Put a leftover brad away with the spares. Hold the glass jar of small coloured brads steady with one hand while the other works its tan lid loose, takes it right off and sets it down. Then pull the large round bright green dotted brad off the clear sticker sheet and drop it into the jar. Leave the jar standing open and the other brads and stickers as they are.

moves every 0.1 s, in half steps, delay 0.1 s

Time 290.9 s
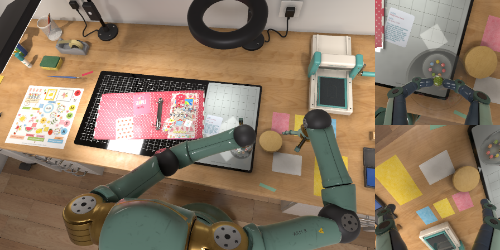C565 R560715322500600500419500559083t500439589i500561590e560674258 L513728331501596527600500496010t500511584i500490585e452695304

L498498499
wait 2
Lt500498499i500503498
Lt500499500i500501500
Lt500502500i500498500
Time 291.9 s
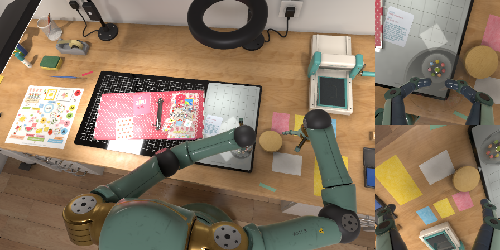C565 R560715322500600500419500559083t500439589i500561590e560674258 L513728331501596527600500496020t500516584i500486585e452695304

hold
hold
hold
hold
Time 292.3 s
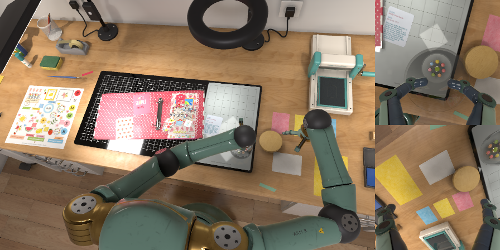C565 R560715322500600500419500559083t500439589i500561590e560674258 L513728331501596527600500496023t500518584i500483585e452695304

hold
L498486499
L498464499
L486444495
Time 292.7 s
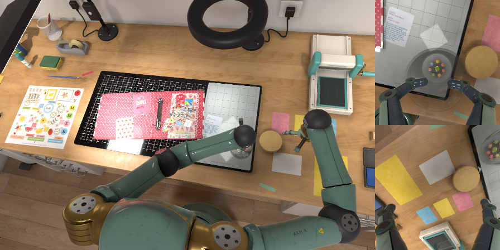C565 R560715322500600500419500559083t500439589i500561590e560674258 L513726332501596527600500497023t500518584i500483585e452694305

L466432490e482490524
L447436487
L430454486e447506533
L439476488e447498535
